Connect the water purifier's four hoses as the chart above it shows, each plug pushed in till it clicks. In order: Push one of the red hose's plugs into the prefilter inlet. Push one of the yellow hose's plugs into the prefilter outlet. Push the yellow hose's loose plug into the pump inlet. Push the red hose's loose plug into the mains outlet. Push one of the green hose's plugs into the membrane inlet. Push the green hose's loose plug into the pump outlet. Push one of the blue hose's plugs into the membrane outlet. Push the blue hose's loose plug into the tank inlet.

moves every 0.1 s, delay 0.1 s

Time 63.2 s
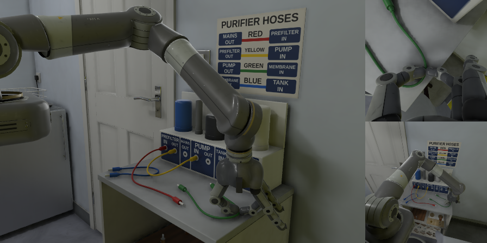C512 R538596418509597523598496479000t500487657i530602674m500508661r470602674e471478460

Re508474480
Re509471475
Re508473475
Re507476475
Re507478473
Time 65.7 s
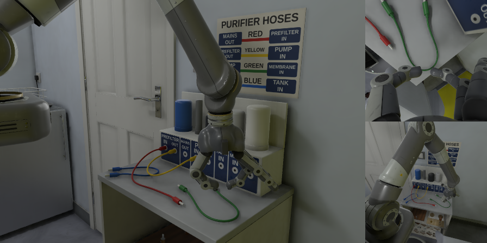C512 R520576423508600497599492513018t500478658i530624658m500520660r470625657e458428435

R468497520483483497500e465494541
R471501518485484496500e466500541
R473503518487485495500e465504542
R473505518488486495500e462508544
R472507520488487494500e459513545
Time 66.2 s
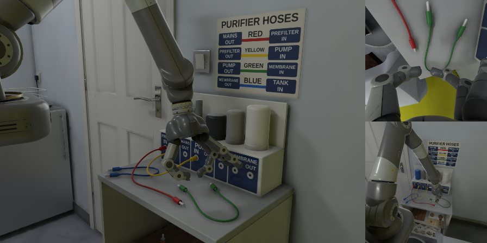C512 R506576432519596478591491541018t500478658i530625657m500520660r470625657e439427456

R470510522490489494500e456517545
R477510518493492496500e464517536
R487509510496496498500e480514522
R495507503e493508510
R498504501e498503504
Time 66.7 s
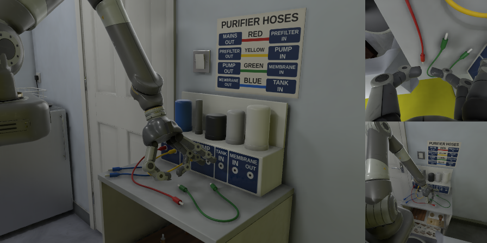C512 R494581441530590469583491555018t500478658i530625657m500520660r470625657e425435471

R499501501500499500500e499501501
hold
hold
R499516498500498500500
R498530496500496500500
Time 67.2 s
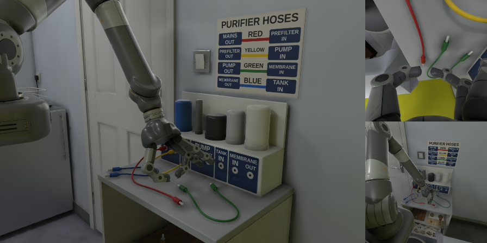C512 R494582441531590470582491556018t500478658i530625657m500520660r470625657e426437473

R499530497
R500522499
R500514499
R500509499
R500504500
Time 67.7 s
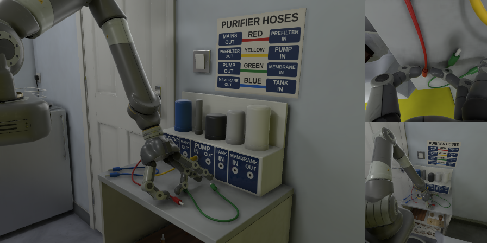C512 R493595440531590470581491558018t500478658i530625657m500520660r470625657e431446477

hold
hold
hold
Rt500505500m500495500
hold
Rt500505500m500495500
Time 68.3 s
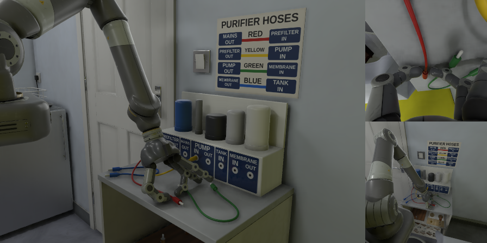C512 R493596440531590470581491558012t500481658i530625657m500517660r470625657e432446477

Rt500504500m500495500
Rt500503500m500495500
Rt500503500m500495500
Rt500504500m500495500
Rt500504500m500496500
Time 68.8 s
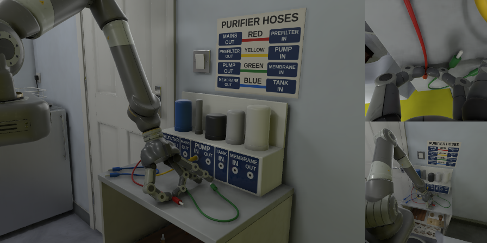C512 R493596440531590470581491558001t500485658i530625657m500510660r470625657e432446477

Rt500500499m500499499
Rt500503498i500498502m500494497r500498502
Rt500505496i500493506m500490494r500493506
Rt500508496m500488493
Ri500493506r500492506
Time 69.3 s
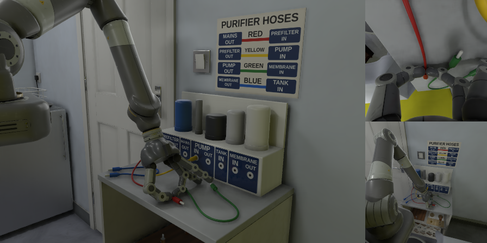C512 R493596440531590470581491558001t500486658i530620661m500510661r470620661e431446477

Ri500492506r500492506
R500496500i500492506r500492506
R500490499i500492506r500492505
R499479499i500492505r500492505
R499466501i500493504r500492505
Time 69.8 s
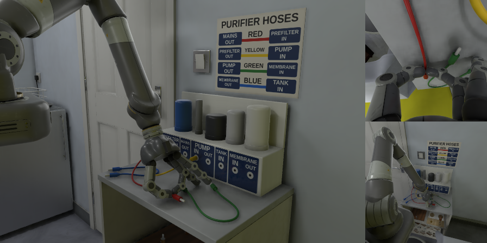C512 R493591440532590471581491559001t500486659i530610669m500510661r470608669e429442475

R498462507500495500500r500492505
R497468518500486499500i500494503r500492505
R496477526499478499500i500493504r500494503
R496487529500473499500
R497494527500471499500i500495502
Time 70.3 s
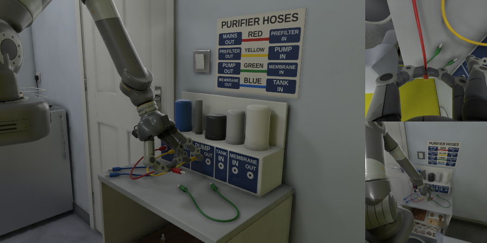C512 R491575452541590484554490583001t500486659i530599675m500510661r470598675e417428467

R497498525500470500500r500498501
R497498525501470500500
R497498524502470500500i500498501r500497501
R498499523502470500500e510495491
R498500524501470500500e512497493
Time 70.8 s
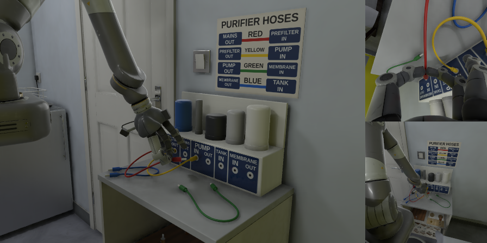C512 R489574464543590508505489599001t500486659i530596676m500510661r470594676e419424463

R497501524501470500500e516497490
R497500525502469500500e519497489
R498502525502470501500e521500490
R498505527501471501500e523504494
R500510525501474501500e523510499
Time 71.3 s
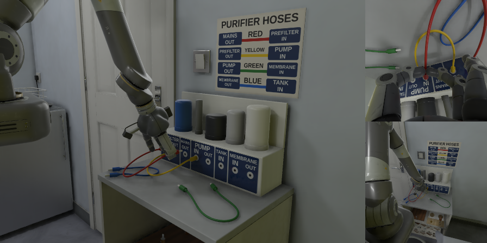C512 R487576480530590533445488583001t500486659i530595676m500510661r470594676e429424459

R503514521501478501500
R505514515501485501500
R506509510
R505504505501499500500
R503501502
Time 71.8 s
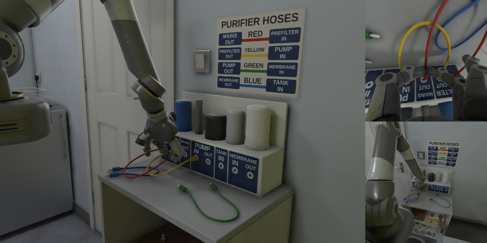C512 R489581486522589539431486571001t500486659i530595676m500510661r470594676e436430461

R502500501
hold
hold
R500500500
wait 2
R503501503497505502500
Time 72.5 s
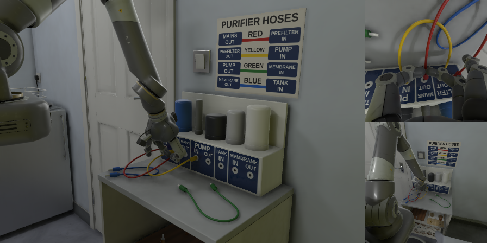C512 R490581487523589539431486571001t500486659i530595676m500510661r470594676e437430461

R505502505494510503500
R506502505495507502500
R505501504
R504502502500501500500
R503502503
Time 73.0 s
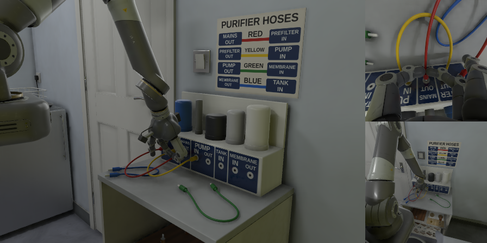C512 R492582489523592531439489578001t500486659i530595676m500510661r470594676e438431460

R502501504
R503499504
R504499504
R504499504
hold
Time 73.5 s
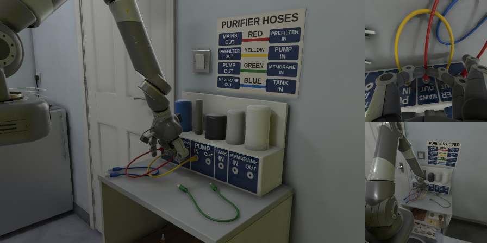C512 R493583490523592532438489578001t500486659i530595676m500510661r470594677e439431460

R503499504
hold
hold
R503499505501502499500
R504499506502502498500
R505499507502501498500
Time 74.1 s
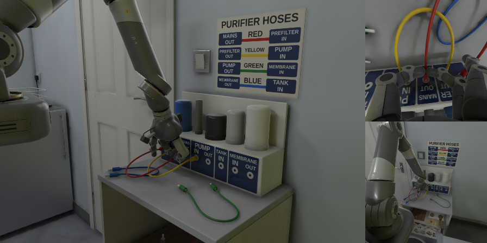C512 R493583490524591533437489577001t500486659i530595676m500510661r470593677e438431461

R507499507502500499500
R510499509501499500500
R511499510500498500500
R512499512501497500500
R511499513501496500500
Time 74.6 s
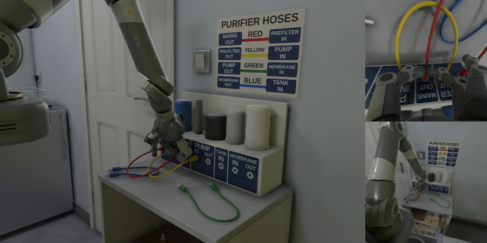C512 R495583491521591536430489570001t500486659i530595676m500510661r470591678e441432460

R509499512
hold
R503499507
R500500504
R498500502
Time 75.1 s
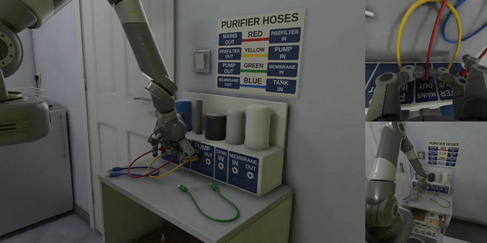C512 R496583492520591537427489568001t500486659i530595676m500510661r470591678e441432460

R497500501
R498500500
hold
hold
hold
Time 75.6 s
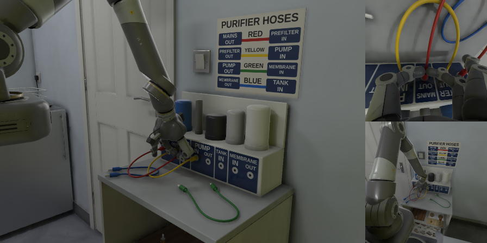C512 R495583491521591537429488569001t500486659i530595676m500510661r470592677e441432460

R499499501500500500500t500507495r500503499
R498497500t500503496i500509496m500494495r500506497
R497490496t500497498i500519489m500503498r500520490
R496483490500499500500t500493500i500521488m500509500r500522487
R501476476500492500500t500493500i500522484m500511501
R509476462500483500500m500508501r500514490
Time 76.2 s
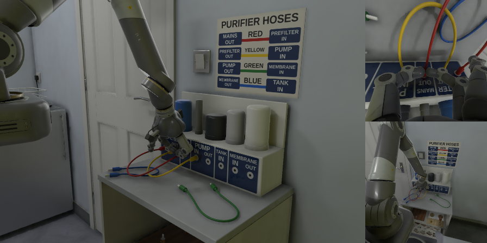C512 R494577489520591537427489567008t500482658i530614666m500514659r470611667e439426454

R524485454501473499500t500497500r500512491e522497477
R537497451501467499500
R545507453500464499500
R546512455500465499500
R543515459501471500500
